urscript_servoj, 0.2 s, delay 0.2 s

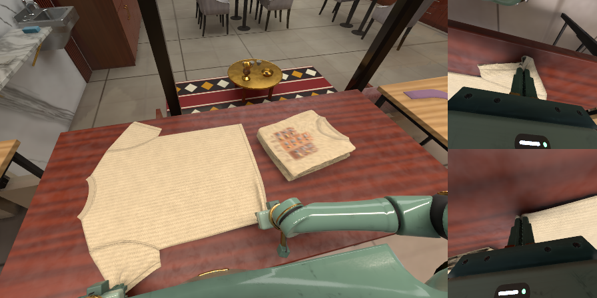R joints 30 49 -85 119 37 -83 104, 293 -195 31, 33 1 -94, -4 100 0, 3. L joints -46 26 -9 131 20 -71 49, 171 269 35, 34 1 -94, -4 100 0, 3. Torso joints 446. Base. Head -10 52. Camera 108 -13 677, 61 -11 -79, -17 -98 0
servoj([0.5312, 0.8531, -1.4822, 2.0769, 0.6426, -1.4572, 1.8152]) # right
rq_move(247) # right
servoj([-0.8013, 0.4469, -0.1551, 2.2840, 0.3408, -1.2305, 0.8476]) # left
rq_move(249) # left
set_torso([0.446])
set_base([0.000, 0.000, 0.0000])
set_head([-0.1740, 0.9067])

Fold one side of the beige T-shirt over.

servoj([0.5113, 0.8543, -1.4890, 2.0771, 0.6003, -1.4518, 1.8297]) # right
rq_move(249) # right
servoj([-0.8220, 0.4423, -0.1623, 2.2640, 0.3063, -1.1858, 0.8418]) # left
set_base([0.000, 0.000, -0.0001])
set_head([-0.1721, 0.9080])
